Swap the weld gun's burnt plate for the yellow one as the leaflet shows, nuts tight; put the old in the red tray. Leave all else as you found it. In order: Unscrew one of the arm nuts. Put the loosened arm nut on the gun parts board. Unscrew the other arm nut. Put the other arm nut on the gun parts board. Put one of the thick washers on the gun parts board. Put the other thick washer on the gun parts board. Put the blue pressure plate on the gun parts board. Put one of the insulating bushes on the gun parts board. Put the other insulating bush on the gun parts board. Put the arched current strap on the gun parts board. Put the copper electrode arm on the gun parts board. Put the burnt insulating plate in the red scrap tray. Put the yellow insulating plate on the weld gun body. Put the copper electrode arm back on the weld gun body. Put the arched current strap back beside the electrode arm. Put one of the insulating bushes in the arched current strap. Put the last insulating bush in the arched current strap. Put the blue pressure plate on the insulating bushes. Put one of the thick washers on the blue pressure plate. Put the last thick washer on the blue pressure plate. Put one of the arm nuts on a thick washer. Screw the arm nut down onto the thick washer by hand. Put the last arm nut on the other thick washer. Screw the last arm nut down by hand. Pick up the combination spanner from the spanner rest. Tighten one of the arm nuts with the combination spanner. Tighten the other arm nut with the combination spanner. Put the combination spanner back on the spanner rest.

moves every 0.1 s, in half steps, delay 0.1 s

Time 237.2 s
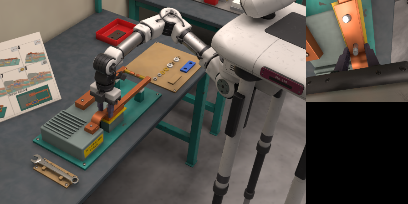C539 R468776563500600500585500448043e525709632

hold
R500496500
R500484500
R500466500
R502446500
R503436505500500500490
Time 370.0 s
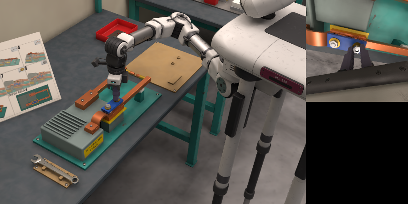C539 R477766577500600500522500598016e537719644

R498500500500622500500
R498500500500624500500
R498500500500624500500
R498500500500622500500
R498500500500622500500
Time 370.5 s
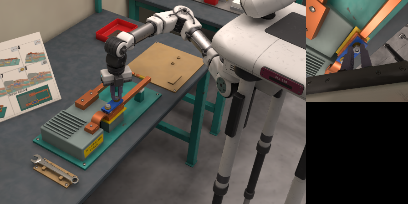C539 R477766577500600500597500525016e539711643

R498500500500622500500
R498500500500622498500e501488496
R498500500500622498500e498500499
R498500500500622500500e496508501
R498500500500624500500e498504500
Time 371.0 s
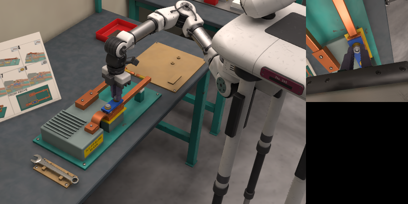C539 R477767577501600500567499426016e540705642

R498500500500624500500
R498500500500622500500e498502499
R498500500500622500500e498502499
R498500500500622500500e496510501
R498500500500622500500e498502499
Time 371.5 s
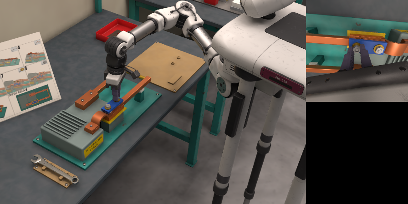C539 R477767577500600500465500406016e540705642

R498500500500622498500e501492498
R498500500500616498510e498504500
R498500500500574500508
R498500500500530500500
Re498504500
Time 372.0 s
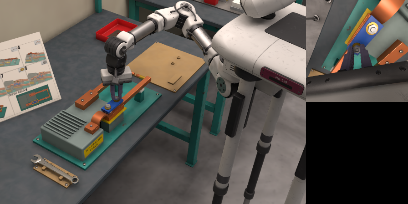C539 R477767577500600500403500475016e540706642

R500500500500492500500
R500500500500450500500
R500500500500406500500
R500500500500382500500
R500500500500378502500
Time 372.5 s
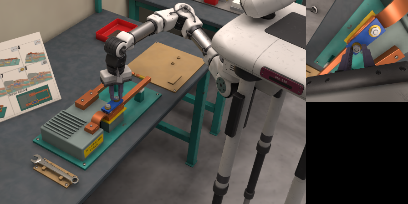C539 R477767577500600500415500447024e539709643

R500500500500378502500
R502500500500378500500e491536504
R500500500500378500500
R500500500500378500500
R500502500500378502500
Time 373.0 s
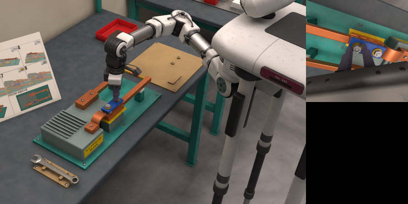C539 R477766577500600500507499400024e537718644

R500500500500376502500
R500500500500376500500e500502500
R500500500500378500500e502492500
R500500500500378500500
R500500500500378500500
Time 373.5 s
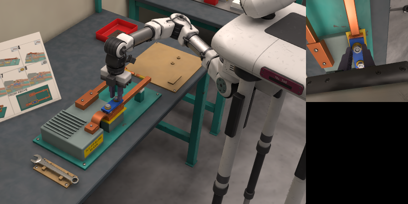C539 R477767577500600500592500460024e536721644

R500500500500378500500e502496501
R500500500500378500500e504488501
R502500500500378500500
R500500500498378500500
R498500500498376500500e502490500
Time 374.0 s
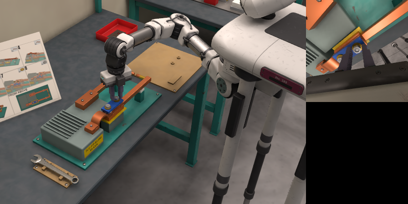C539 R477766577500600500578500563024e536721644

R500500500500376500500
R502500500500378502500
R500502500500378500500
R498502500500378500500
R500498500500386500476
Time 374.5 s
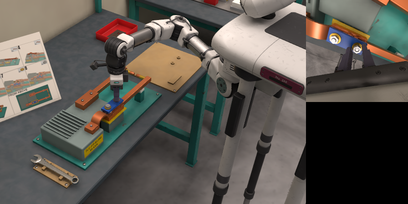C539 R477767577500600500480500598024e535723644

R502498500500426500500
R500500500500470500500
hold
hold
hold
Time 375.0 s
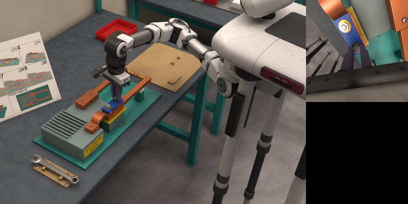C539 R477766577501600500431501573016e535726644

R498502500500550500500
R498502500500598500500
R498502500500622500500
R498502500500624500500
R498502500500624500500
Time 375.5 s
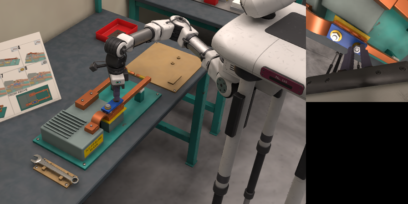C539 R477766577500600500489501599016e535723644

R498502500500624500500
R498502500502624500500
R498502500500626500500
R498500500500626500500
R498500500500624500500
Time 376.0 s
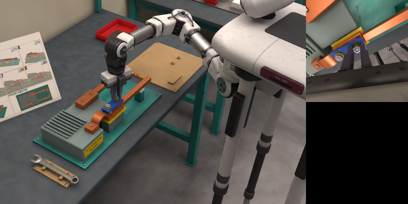C539 R477767577500600500583500556016e537716644

R498500500500624500500
R498500500500624500500
R498500500500624500500
R498500500500624500500
R498500500500624498500e501492498
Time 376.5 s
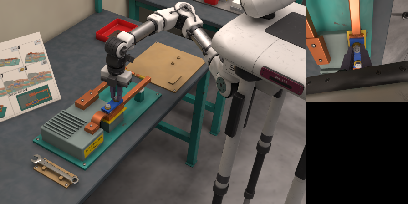C539 R477767577500600500588500452016e539707642

R498500500500624498500e498504500
R498500500500622500500e502496500
R498500500500622500500e500500500
R498500500500622500500e502496500
R498500500500622500500e499508502
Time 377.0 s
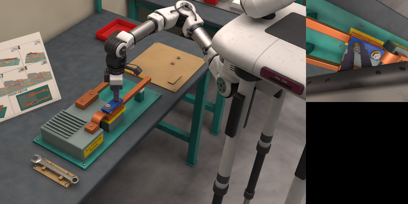C539 R477767577500600500497500400016e540705642

R498500500500622500500e500500500
R498500500500624500500e500496498
R498500500500624500500e498504500
R498500500500614500510
R498500500500574500508
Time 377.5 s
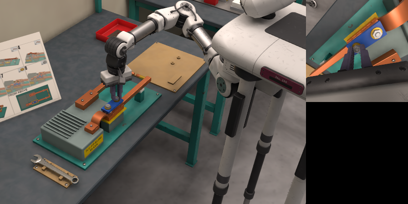C539 R477767577500600500410500456016e540706642

R498500500500530500500
hold
R500500500500492500500
R502500500500450500500
R502500500500406500500
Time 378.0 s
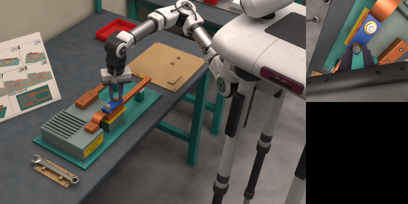C539 R477767577500600500404500473024e540704642

R500502500500382500500
R500502500500378500500
R500500500500378500500e489538505
R500500500500378502500
R500500500500378502500
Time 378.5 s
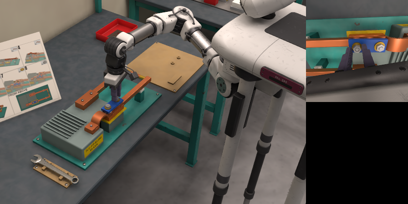C539 R477767577500600500475500403024e538712643

R500500500500378500500
R502500500500378500500
R500502500500378500500
R500502500500376502500
R500500498500376500500
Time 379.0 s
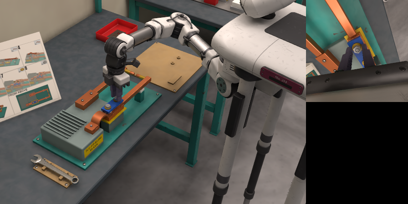C539 R477767577500600500574500433024e536720644

R500498500500378500500e502496501
R500500500500378500500
R500500500500378500500
R500500500498378500500e498510500
R500500500498378500500e507486503
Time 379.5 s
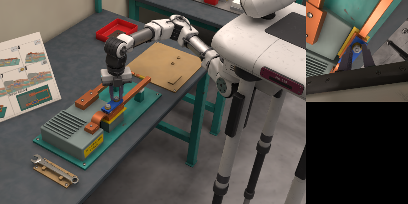C539 R477767577500600500594500535024e535722644

R500500500500378502500
R500500500500378502500
R500500500500378500500e500500500
R500500500500376500500e504486501
R500500500500376500500
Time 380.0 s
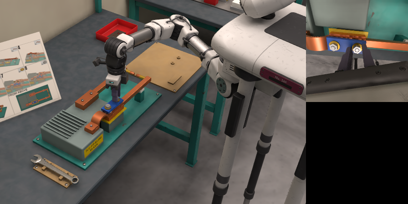C539 R477767577500600500512500599024e536722644

R500500500500378500500
R500502500500386500476
R500500500500426502500
R500500500500470500500
hold
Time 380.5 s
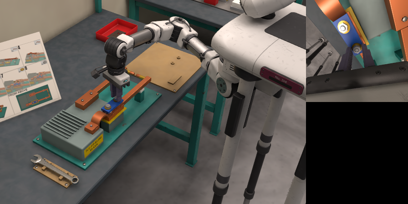C539 R477767577500600500432500573024e535724644

hold
hold
R500500500500508502500
R500500500500548500500
R500500500500594500500
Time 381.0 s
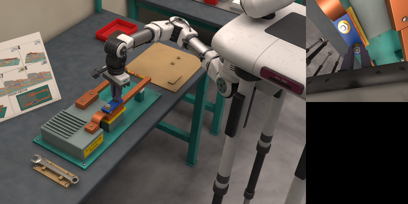C539 R477767577500600500435500576016e535724644

R498500500500618500500
R498500500500622500500
R498500500500622500500
R498500500500622500500
R498500500500622500500
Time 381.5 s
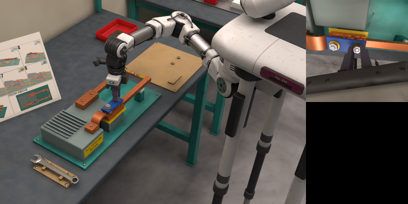C539 R477767577500600500533500595016e537718644

R498500500500624498500
R498500500500624498500
R498500500500622500500
R498498500502622500500
R498498500502622500500
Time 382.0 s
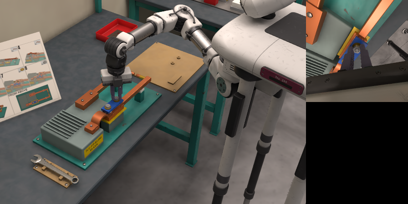C539 R477767577500600499599500515016e539711643

R498498500500622500500e506470492
R498498500500622500500e502496500
R498498500500624500500
R498498500500624500500e500502500
R498498500500622500500e498504500
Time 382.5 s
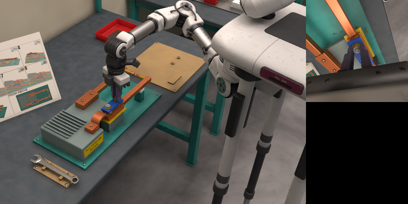C539 R477767577500600500558499419016e540705642

R498498500500622500500
R498498500500622500500e498502500
R498498500500622500500
R498498500500622500500e496510501
R498498500500624500500e498506500
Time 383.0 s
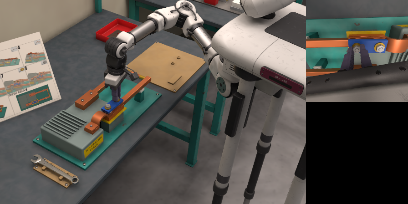C539 R477767577500600500455500410016e540705642

R498498500500624498500
R498498500500614498510e498502500
R498498500500574500508
hold
hold
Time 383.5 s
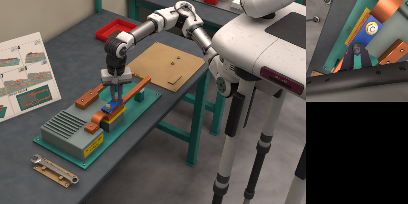C539 R477767577500600499403500477016e540706642

R500500500500500500500
hold
hold
R500500500
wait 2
R500500500500450500500e495520503
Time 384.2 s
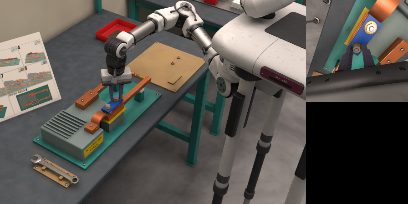C539 R477767577500600499403500477024e540706642

R500500500500402500500
R500500500500380500500
R500500500500378502500
R500500500500378502500
R500500500500378500500
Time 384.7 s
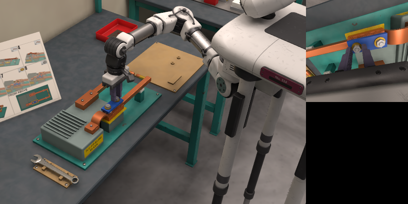C539 R477767577500600500455500411024e538712644

R500500500500378500500e490534502
R500500500500376500500
R500500500500376502500
R500500500500378502500
R502500500500378500500
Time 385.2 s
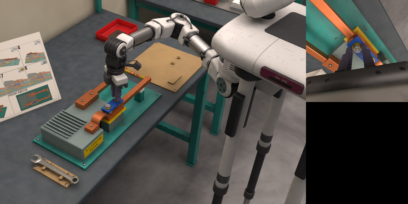C539 R477767577500600500558500419024e536720644

R500500500500378500500e502492500
R500500500500378500500
R500498500500378500500
R500500500498378500500e498504499
R500502500498378500500e504488501
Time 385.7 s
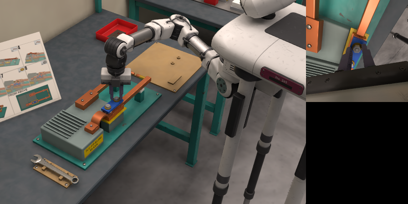C539 R477767577500600500599500514024e536722644

R500500500500378502500
R500500500500378502500
R500500500500376500500e500506502
R500500500500376500500e504488501
R500498500500378500500
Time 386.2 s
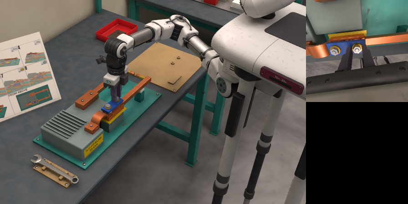C539 R477767577500600500533500594024e536722644

R500500500500378500500
R500500500500378500500
R500500500500386500476
R500500500500426500500
R500500500500470500500
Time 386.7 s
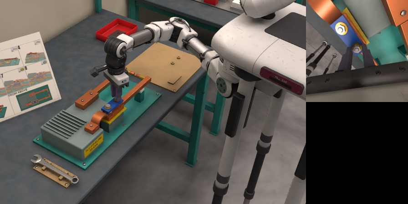C539 R477767577500600500436501577023e535725644

hold
R500500500500508500500
R500500500500550500500
R500500500500594500500
R500500500502616500500
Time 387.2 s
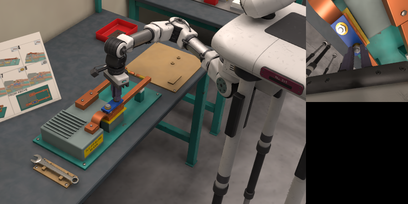C539 R477767577500600500450501586016e535725644

R500500500502622500500
R500500500500622500500
R498500500500622500500
R498500500500622500500
R498500500500624500500
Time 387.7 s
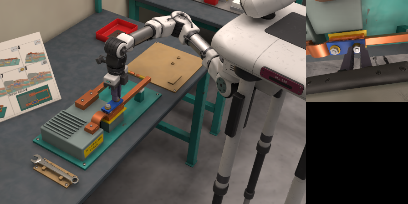C539 R477767577500600500552500585016e537718644

R498500500500624500500
R498500500500622500500
R498500500500622500500
R498500500500622500500
R498500500500622500500
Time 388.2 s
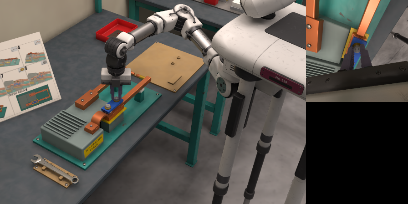C539 R477767577500600500600500493016e539710643

R498498500500622500500e506470492
R498500500500624500500e500498498
R498498500500624500500
R498500500500622498500e496508501
R498500500500622498500e496506501
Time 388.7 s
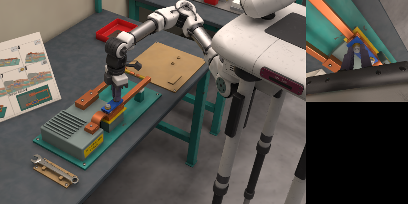C539 R477767577500600500539500408016e540705642

R498498500500622500500e500498500
R498500500500622500500e500502500
R498498500500622500500e502496500
R498498500500622500500e500500500
R498500500500624500500e498500499
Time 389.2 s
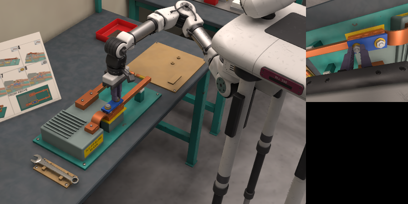C539 R477767577500600500437500422016e540705642

R498498500500616500500
R498498500500574500500
R498498500500530500500
hold
R498498500500502500500
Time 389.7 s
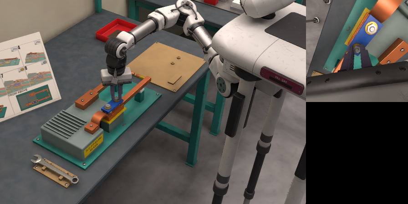C539 R477767577500600500403500477016e540703642

hold
R498498500500500500512
hold
hold
hold
hold
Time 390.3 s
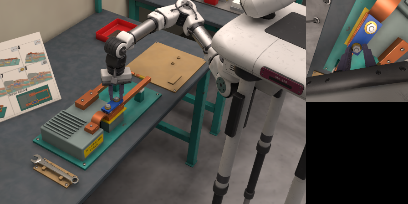C539 R477767577500600500403500477028e540703641

hold
R500498500e499508502
R500488500e495518503
R499476494500500500506e490522502
R487470472500494500500e472512486
R474472444500486500500e450500464
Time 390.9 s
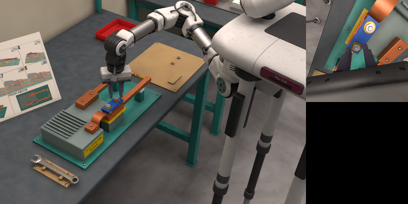C539 R476764577500600500403500477028e539706642

R462484419500482500500e431496444
R457494405500480500500e425498434
R454500402500478500500e423504426
R454500402500478502500
R454500400500478502500
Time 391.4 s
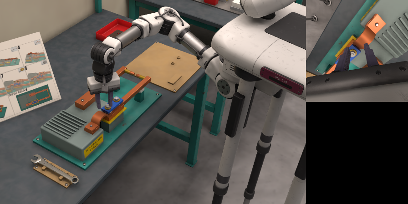C539 R466761555501600500408501461034e523706628

R454500400499478502500
R454502400498478500500
R454500402498478500500
R454500402500476502500
R454500402500476502500
